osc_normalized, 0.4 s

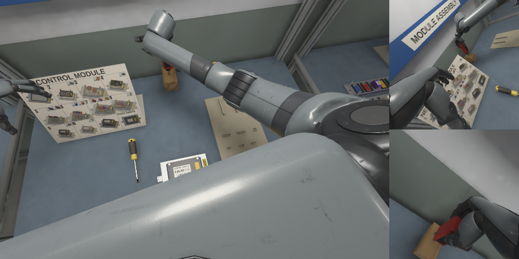R 743 -106 1074, 0 1 -100, 98 -18 0, 36, tips 17 20 123, 26 72 125, 6 72 124, -15 69 121. L 490 328 1221, 0 0 -100, -77 64 0, 96, tips 17 16 120, 29 -109 121, 6 -110 123, -18 -110 119. Base. Head -20 66. Camera 107 -20 1636, 38 -14 -92, -35 -94 0

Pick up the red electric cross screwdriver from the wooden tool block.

[0.002, -0.003, 0.276, 0.000, 0.000, 0.000, 0.56, 0.000, 0.000, 0.000, 0.000, 0.000, 0.000, 0.000, 0.000, 0.000, 0.000, 0.000, 0.000, 0.000, 0.000, 0.000, 0.000, 0.000, 0.000, -1.00, 0.000, 0.000, 0.000, 0.000, 0.000, 0.000, 0.000, 0.000, 0.000, 0.000, 0.000, 0.000, 0.000, 0.000, 0.000, 0.000, 0.000]
